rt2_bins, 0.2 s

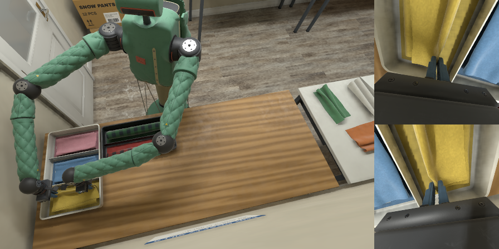R 1010 -343 45, 12 6 -99, 88 46 13, 9. L 914 -162 47, 11 6 -99, -88 -46 -13, 5. Base. Camera 921 440 1272, -42 -11 -90, -26 97 1

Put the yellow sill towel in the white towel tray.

0 124 126 124 128 128 128 242 125 126 124 129 127 128 255 128 128 128
